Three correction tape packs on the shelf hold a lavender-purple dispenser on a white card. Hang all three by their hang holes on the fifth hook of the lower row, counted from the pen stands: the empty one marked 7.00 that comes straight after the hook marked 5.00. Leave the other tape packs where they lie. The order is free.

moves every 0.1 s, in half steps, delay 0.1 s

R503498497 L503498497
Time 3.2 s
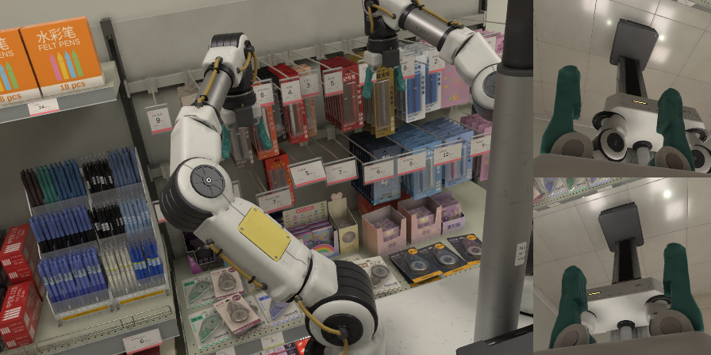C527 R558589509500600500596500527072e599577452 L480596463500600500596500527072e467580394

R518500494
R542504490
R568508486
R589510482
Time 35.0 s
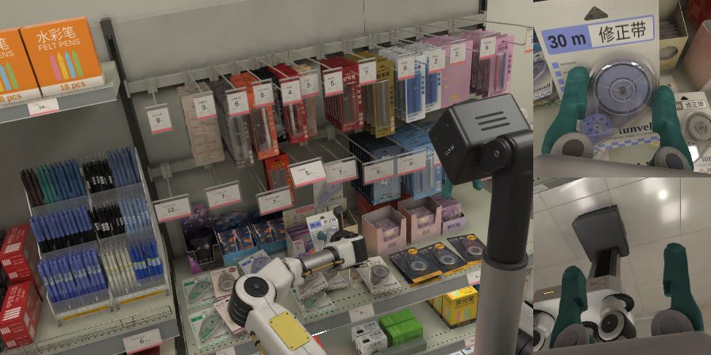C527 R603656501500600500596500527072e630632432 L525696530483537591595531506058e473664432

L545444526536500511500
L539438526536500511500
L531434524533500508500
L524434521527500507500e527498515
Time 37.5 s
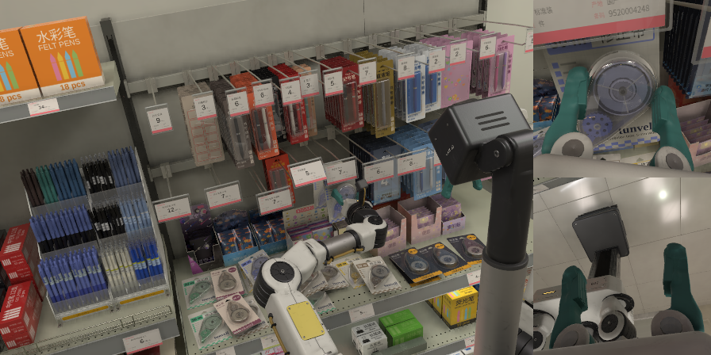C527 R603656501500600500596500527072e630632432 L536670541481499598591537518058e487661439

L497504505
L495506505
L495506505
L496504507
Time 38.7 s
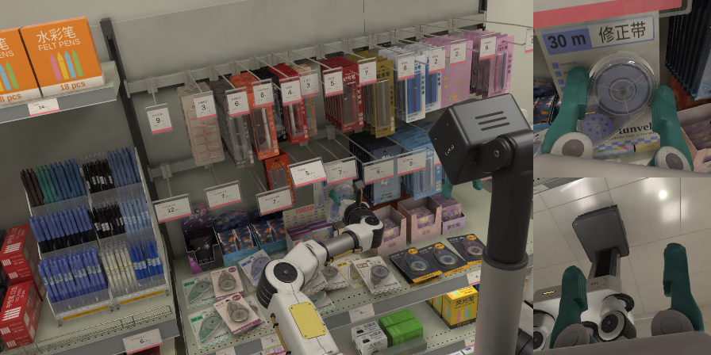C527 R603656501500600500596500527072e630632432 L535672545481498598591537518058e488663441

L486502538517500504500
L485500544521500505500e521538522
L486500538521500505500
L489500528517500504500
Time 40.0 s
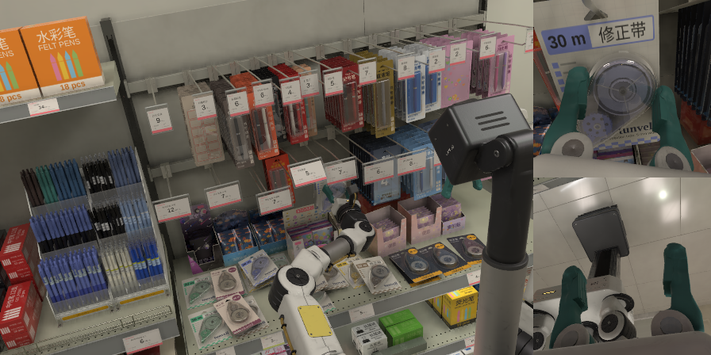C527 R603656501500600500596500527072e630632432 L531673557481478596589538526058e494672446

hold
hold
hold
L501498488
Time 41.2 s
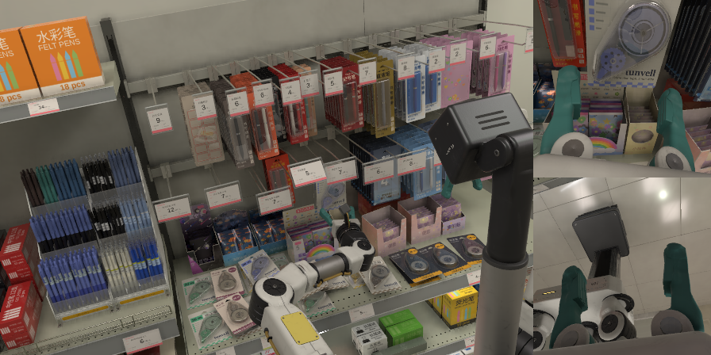C527 R603656501500600500596500527072e630632432 L528685544483490598598510518072e480676440

L462520480493506422500e455552474
L461522482494504420500
L461522482493500422500
L462522480493498424500
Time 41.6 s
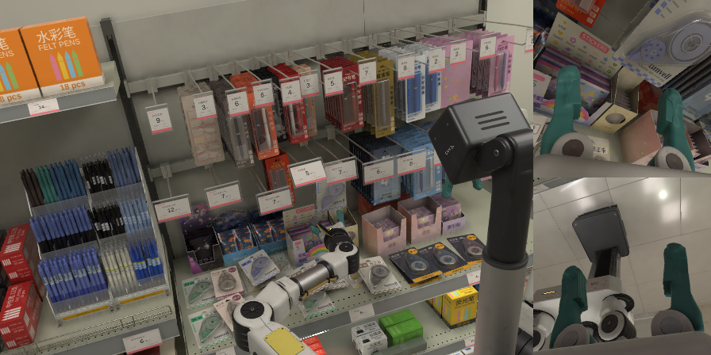C527 R603656501500600500596500527072e630632432 L520690540485505599588456515072e470686435

L462520480491498423500e474556471
L464520480491496423500e479560470
L464522480489492423500e485556471
L464522480488490425500e489552472
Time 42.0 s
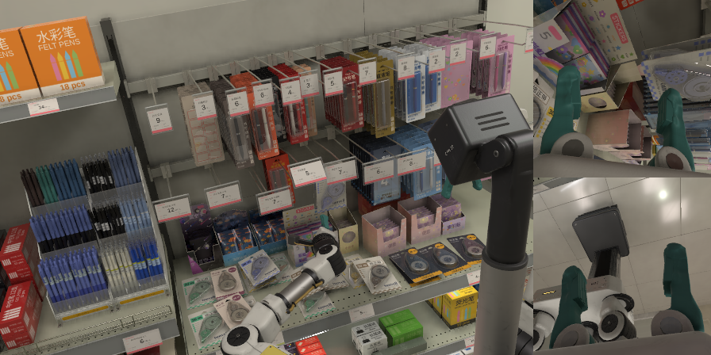C527 R603656501500600500596500527072e630632432 L513694537490517598557420520072e464697428

L464520480488488425500e492550473
L462522480486486424500e498552475
L464522480484484426500
L463522482483482428500
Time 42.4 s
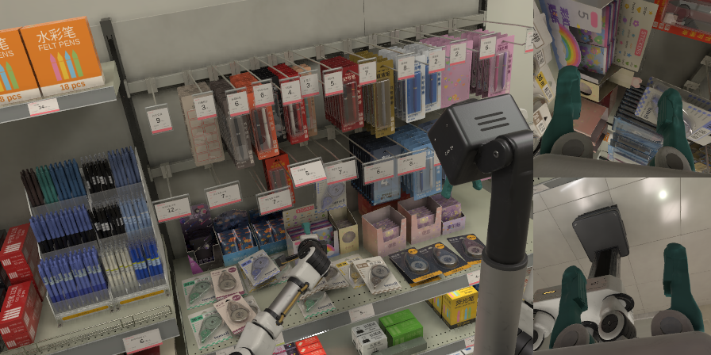C527 R603656501500600500596500527072e630632432 L505699533495530595504405530072e463708423

L460522486483480428500
L457522491483478430500e509534488
L451524498479476429500e513528497
L444528508477472430500e513516505
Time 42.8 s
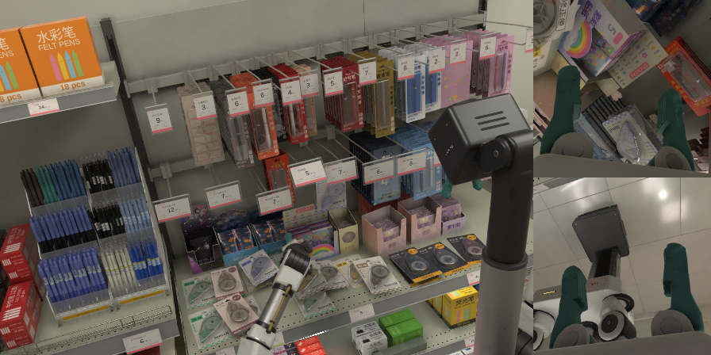C527 R603656501500600500596500527072e630632432 L496705530503543590445425537072e464716419

L444528519478468434500e515506514
L442528526479464437500
L444526531479462437500
L444526533479460439500e501464527
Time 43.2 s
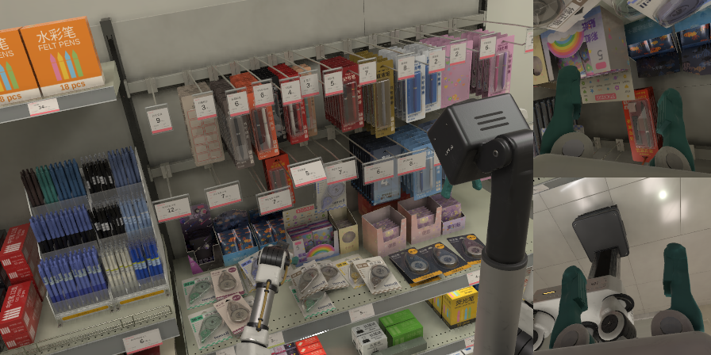C527 R603656501500600500596500527072e630632432 L484711534508555583410469529072e467718421

L442524535479456439500e495450528
L443520531481462452500e502454532
L454516525487478472500e509462529
L469510517491490487500e507470520
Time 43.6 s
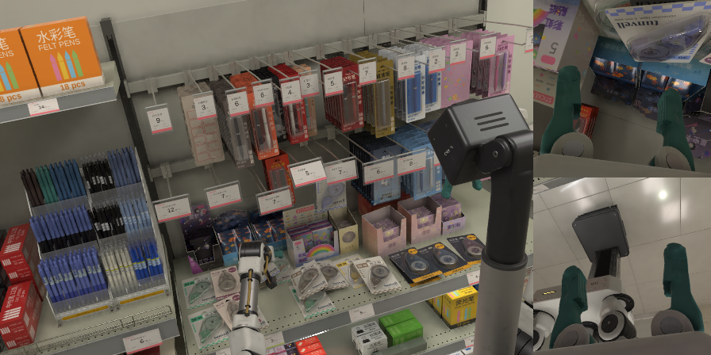C527 R603656501500600500596500527072e630632432 L474717540510563577401509505072e467710427

L486502507
hold
L500496498
hold
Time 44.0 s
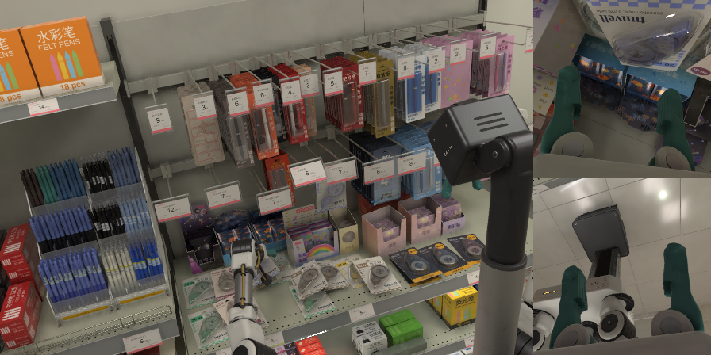C527 R603656501500600500596500527072e630632432 L468719544511566574402519498072e468706430

hold
hold
L502498499
hold
hold
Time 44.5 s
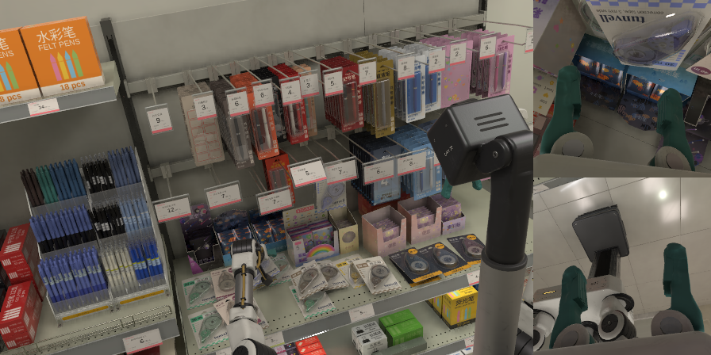C527 R603656501500600500596500527072e630632432 L468719544511566574402518498072e468706430

hold
L494512515
L488526530
L489536536
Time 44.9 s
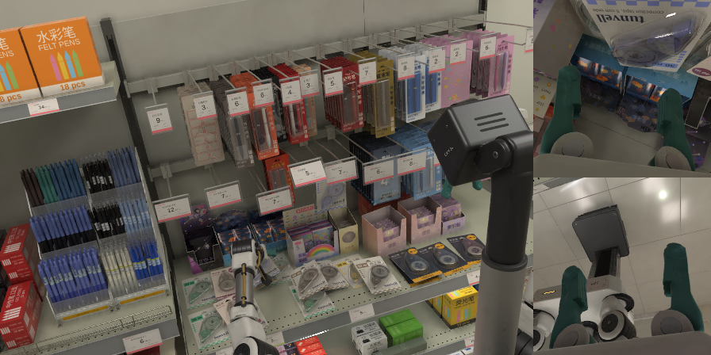C527 R603656501500600500596500527072e630632432 L468721546511566574402518498072e469706431

L491538535498500500500e537472534
L495532526e532474529
L498524514
L502520507
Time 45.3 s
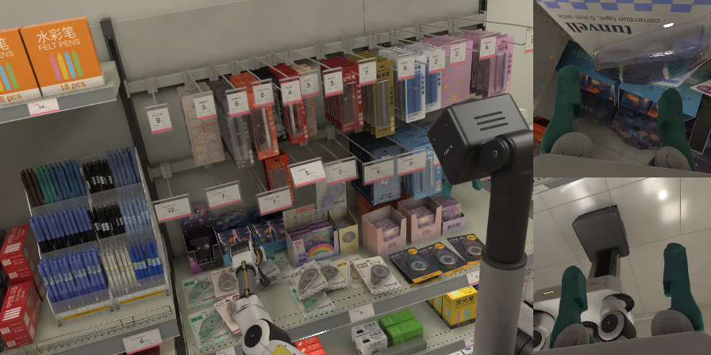C527 R603656501500600500596500527072e630632432 L466728553512567573402519498072e476701437

L503516505501500502500
hold
L500502500
hold
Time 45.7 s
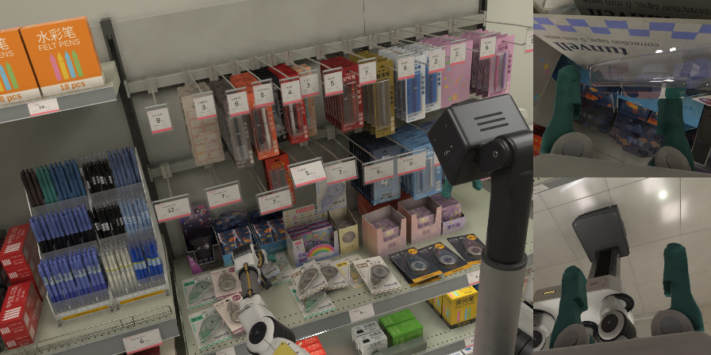C527 R603656501500600500596500527072e630632432 L467731554511567574402518498072e478701439

hold
L501496496
hold
L501498496500500500468
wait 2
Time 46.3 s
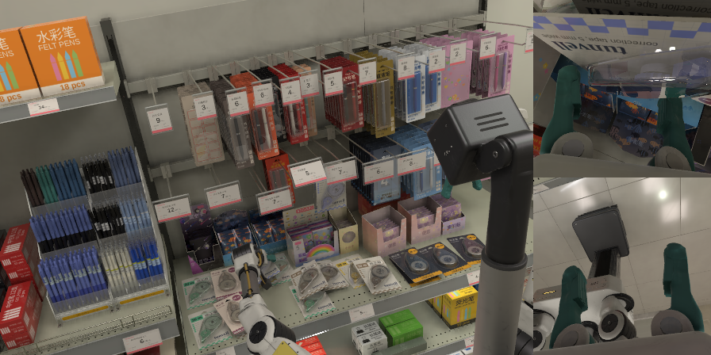C527 R603656501500600500596500527072e630632432 L467731554511567574402518498072e479700439

hold
hold
hold
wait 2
L499490496
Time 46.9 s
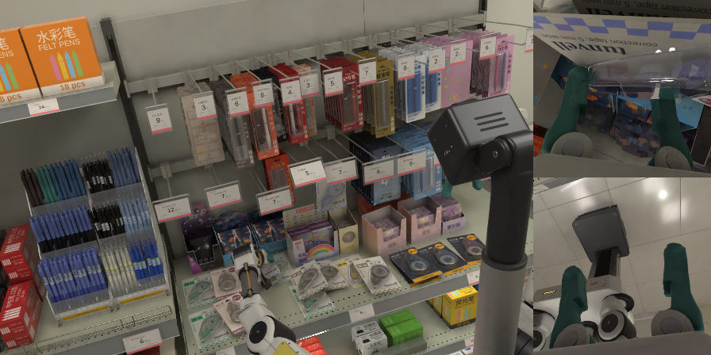C527 R603656501500600500596500527072e630632432 L467732554511567574402518498058e479701439

L497480495
L498474491
L502470484
L508466475
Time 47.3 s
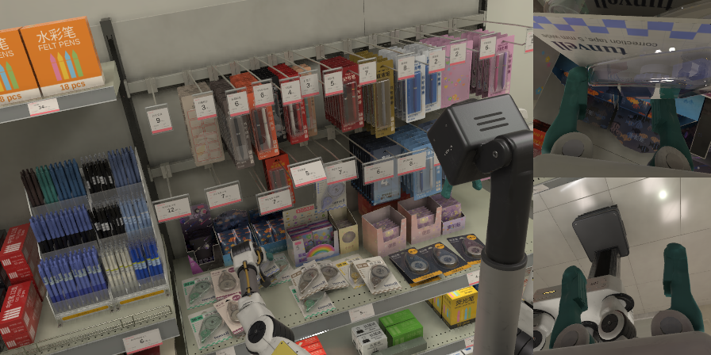C527 R603656501500600500596500527072e630632432 L466728554511567574402518498058e477700439

L512462470
L510474476
hold
L501498496
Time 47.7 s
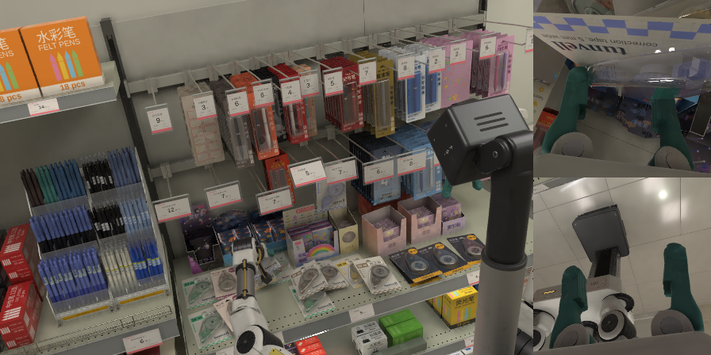C527 R603656501500600500596500527072e630632432 L468722549511567574402518498058e471701434

hold
L501496494
L510488476506500501500
L525480453512500503500
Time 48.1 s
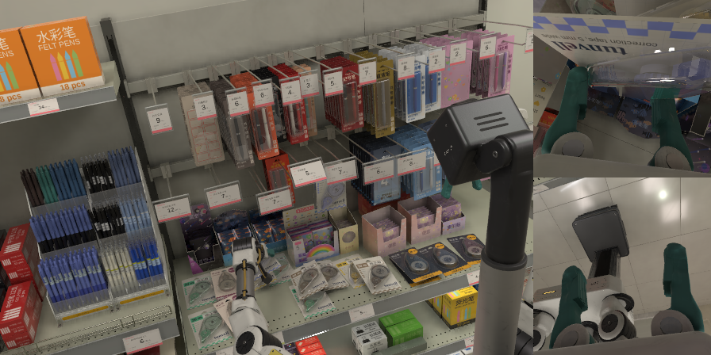C527 R603656501500600500596500527072e630632432 L468722549511567574402518498058e471702434

L535470426517500504500e456556429
L547464413521500505500e464562423
L558460420527502509500e479558430
L568460435530502512500e493550449
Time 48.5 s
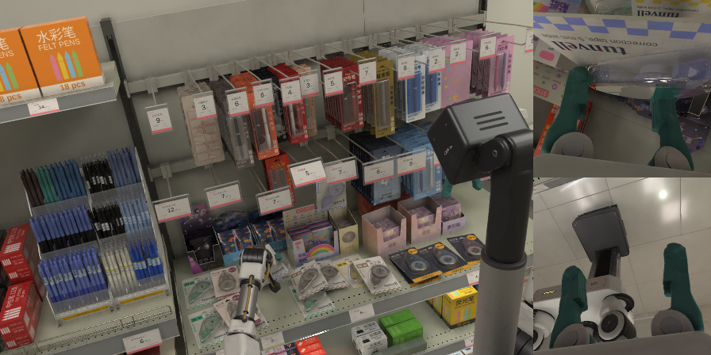C527 R603656501500600500596500527072e630632432 L475716536508558581401514499058e462712419

L574462461533502517500e506542470
L576464486534500519500e518534494
L579466500534500519500e525530508
L578468503534500519500e529530514
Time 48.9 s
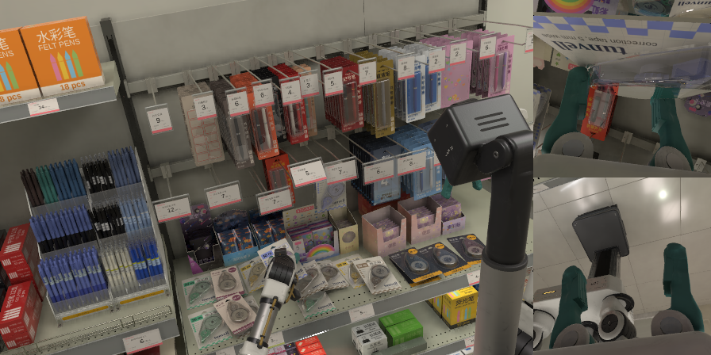C527 R603656501500600500596500527072e630632432 L487710527504541591400505502058e463721412

L575468505534500519500e535530517
L575466505536500522500e530518520
L576468503536500522500e519502523
L576470503536500520500e511490528
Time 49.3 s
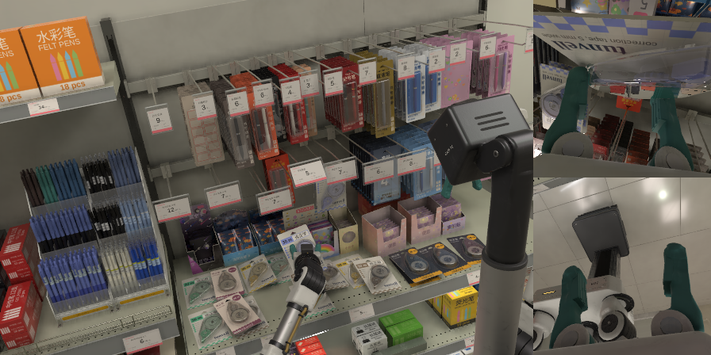C527 R603656501500600500596500527072e630632432 L505702528499515599401488501058e469726416

L575466505536500520500e512482534
L573464506534500519500e515476539
L568460509534500519500e516470541
L563454512537500518500e519464546
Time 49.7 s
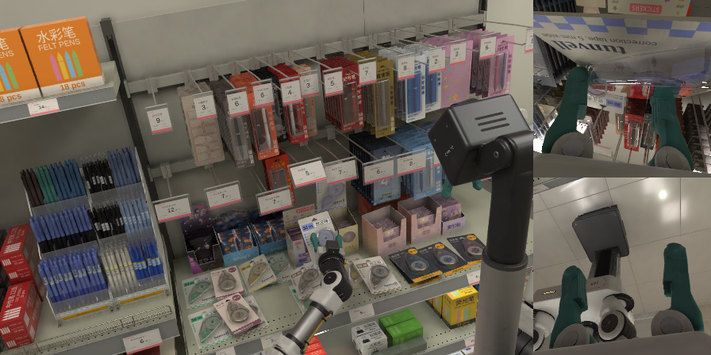C527 R603656501500600500596500527072e630632432 L521696530498490600403474496058e471723422

L555446518538500514500e528472544
L546440522538500512500
L538434522534500511500
L528432520529500509500
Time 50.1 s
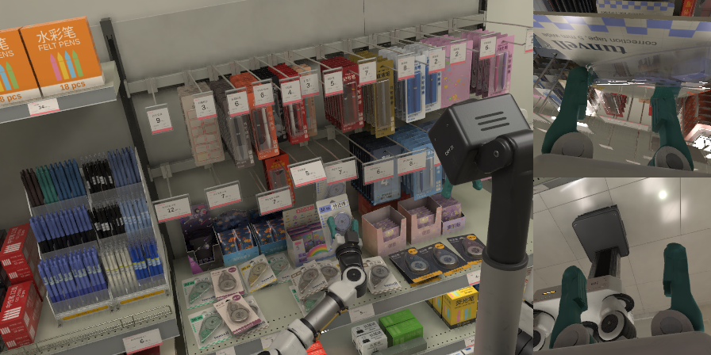C527 R603656501500600500596500527072e630632432 L533685534500464593407466487058e477717432

L515434514521500505500
L502444507512500503500
L497454503506500501500
L496464501504500501500
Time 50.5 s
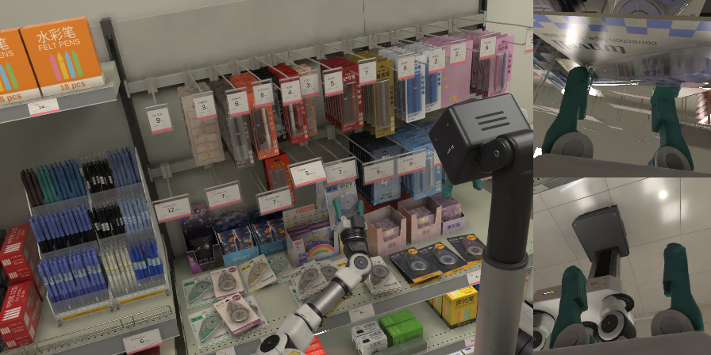C527 R603656501500600500596500527072e630632432 L537672538502450587408464482058e482712438

L496478499
hold
hold
hold
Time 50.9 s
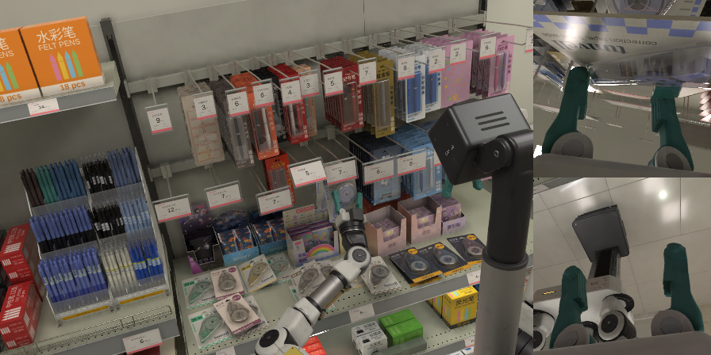C527 R603656501500600500596500527072e630632432 L537668538502449586409464481058e482709439

hold
hold
L497498495
hold
hold
L499498498
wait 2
L498500501
L499504504
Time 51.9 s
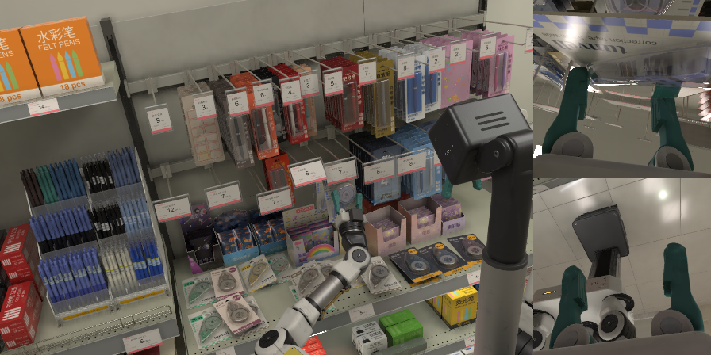C527 R603656501500600500596500527072e630632432 L537668538502449586409464481058e482709438

L499504504
L497504503
L497504505
L497504505
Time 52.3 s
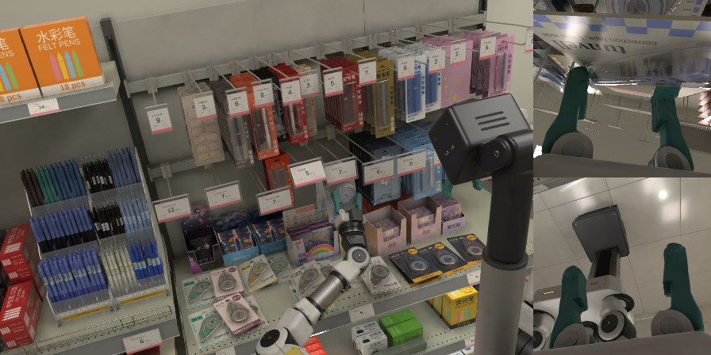C527 R603656501500600500596500527072e630632432 L536669540502449586409464481058e482710439

L497504505
L497504505500500502500
L496506507
L496504507
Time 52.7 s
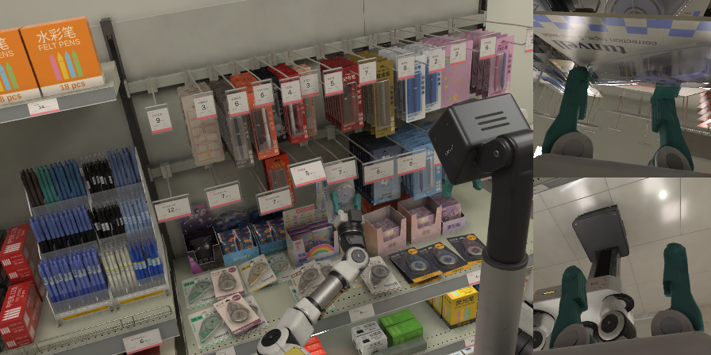C527 R603656501500600500596500527072e630632432 L536670542503449586409463481058e483709439

L497504505502500500500
L497502505
L497500503
hold
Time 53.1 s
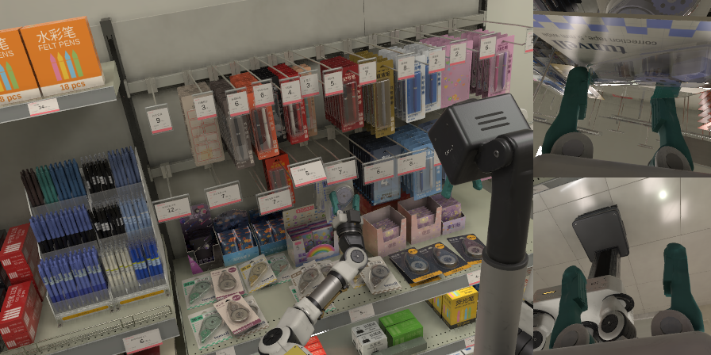C527 R603656501500600500596500527072e630632432 L535672544503449586409463481058e484709440

hold
hold
L495498503508498500500
L493500511514498502500
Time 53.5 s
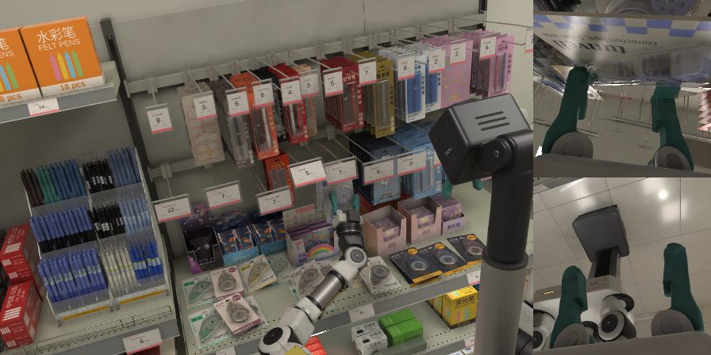C527 R603656501500600500596500527072e630632432 L535672544503448585409463481058e484709440

L493502519519500505500
L492502523521500507500
L491502520519500507500
L492502515515500504500
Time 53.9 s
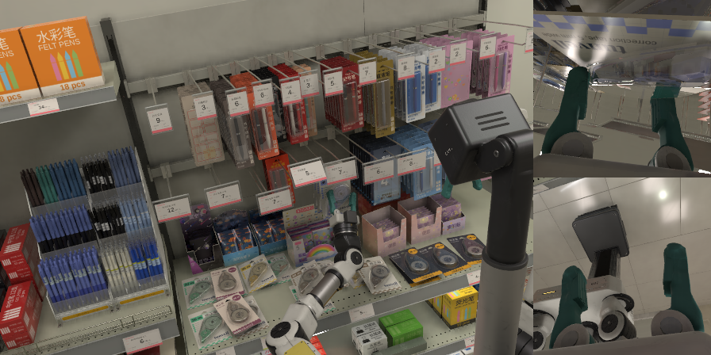C527 R603656501500600500596500527072e630632432 L534672549505437577411463475058e488708442

hold
hold
L497498497
hold
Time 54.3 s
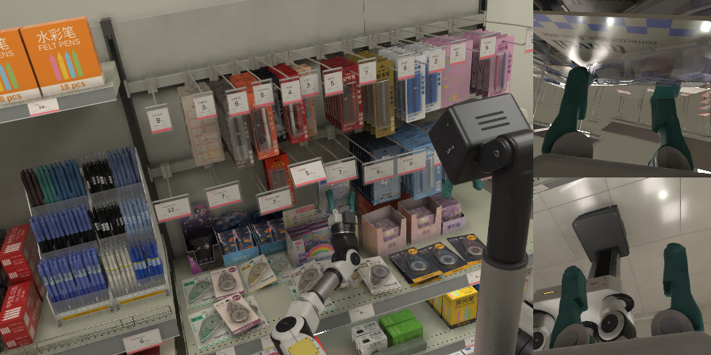C527 R603656501500600500596500527072e630632432 L533673550506433574411463473058e491706444

L497498497500500500514
hold
hold
hold
hold
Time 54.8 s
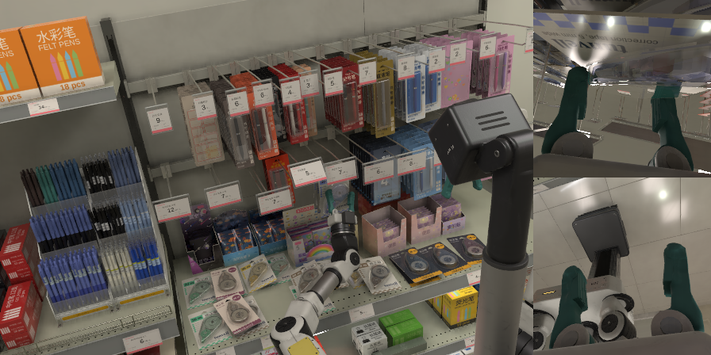C527 R603656501500600500596500527072e630632432 L533673550506433574411462473059e491706444

hold
L501498494
L503500488e499512496
L504502478
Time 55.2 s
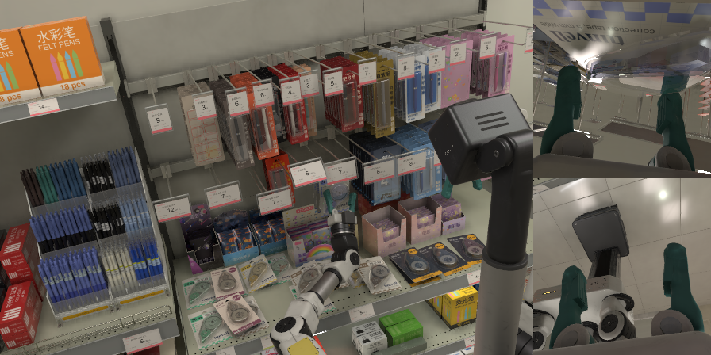C527 R603656501500600500596500527072e630632432 L533673550506433574411463473072e490706444

L507510465
L508520454
L497536446496500499500
L482548440492500498500
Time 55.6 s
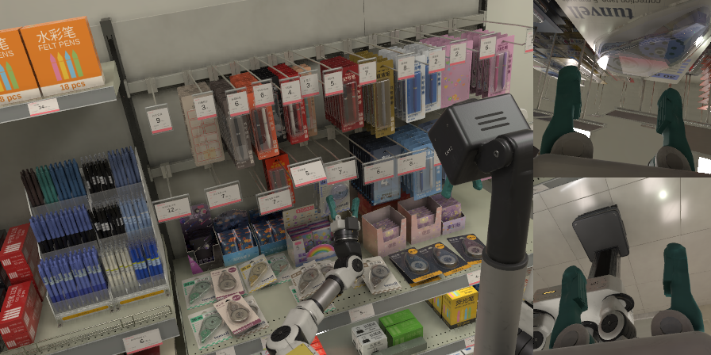C527 R603656501500600500596500527072e630632432 L535675545506434574411463473072e487711441

L463546437487500495500
L449540440483500494500e438522443
L449534448483500494500
L461526459486500497500
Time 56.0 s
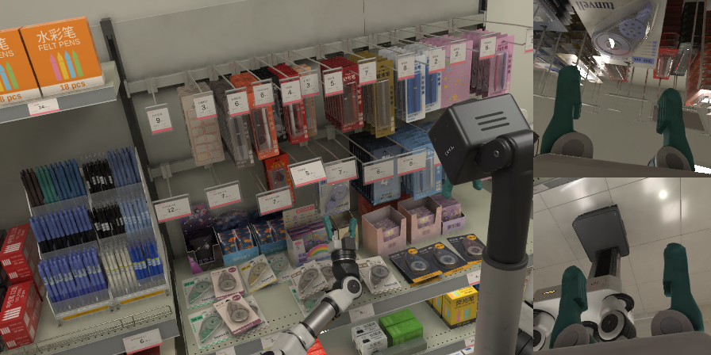C527 R603656501500600500596500527072e630632432 L528685532504441581410463477072e476719430

L479514478
L492502492
hold
hold
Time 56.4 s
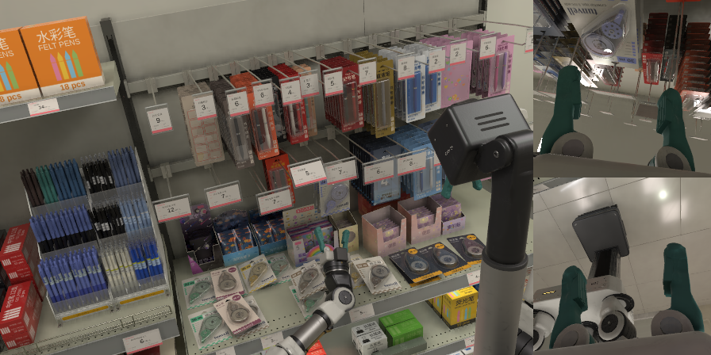C527 R603656501500600500596500527072e630632432 L523689527503446584409463479072e470720424

hold
hold
hold
hold
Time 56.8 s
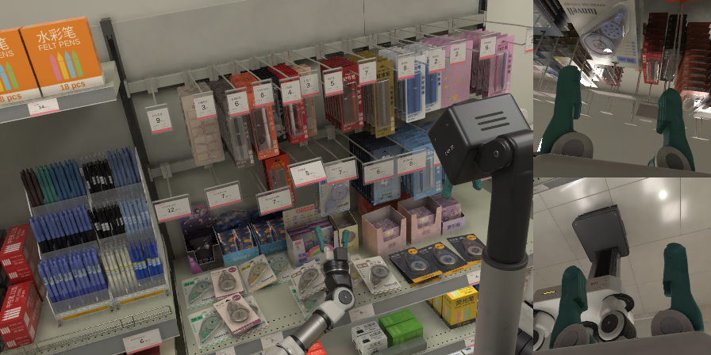C527 R603656501500600500596500527072e630632432 L523689527503446584409463479072e470720424

hold
hold
hold
hold
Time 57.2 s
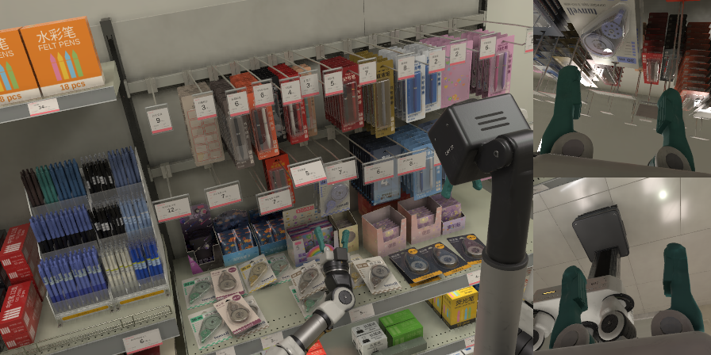C527 R603656501500600500596500527072e630632432 L523689527503446584409463479072e470720424

done
